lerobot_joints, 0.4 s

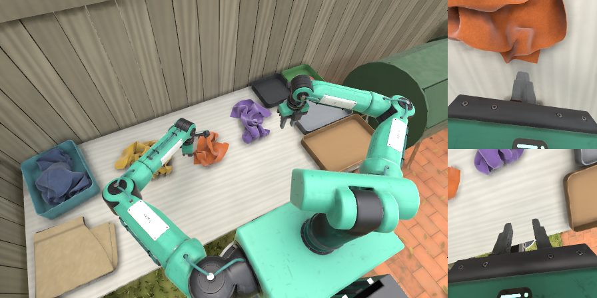R joints 83 60 -73 121 -87 102 -110, 486 -285 264, 0 0 -100, -17 -99 0, 36. L joints 77 26 -92 80 79 -80 -57, 654 115 55, 0 0 -100, -92 39 0, 0. Torso joints 659. Base. Camera 47 252 1067, 47 -25 -85, -44 -90 2
{"right_j1.pos": 83.5, "right_j2.pos": 60.4, "right_j3.pos": -72.8, "right_j4.pos": 120.8, "right_j5.pos": -87.1, "right_j6.pos": 101.5, "right_j7.pos": -110.0, "right_grip.pos": 32, "left_j1.pos": 76.7, "left_j2.pos": 25.6, "left_j3.pos": -92.2, "left_j4.pos": 80.2, "left_j5.pos": 79.4, "left_j6.pos": -80.2, "left_j7.pos": -57.2, "left_grip.pos": 0, "t1.pos": 658.5, "forward.pos": 0.0, "left.pos": 0.0, "turn_left.pos": 0.0}

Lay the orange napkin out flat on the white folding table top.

{"right_j1.pos": 83.5, "right_j2.pos": 60.4, "right_j3.pos": -72.8, "right_j4.pos": 120.8, "right_j5.pos": -87.0, "right_j6.pos": 101.6, "right_j7.pos": -110.0, "right_grip.pos": 32, "left_j1.pos": 77.0, "left_j2.pos": 25.6, "left_j3.pos": -93.6, "left_j4.pos": 80.5, "left_j5.pos": 79.5, "left_j6.pos": -78.8, "left_j7.pos": -56.6, "left_grip.pos": 20, "t1.pos": 657.7, "forward.pos": 0.0, "left.pos": 0.1, "turn_left.pos": 0.0}
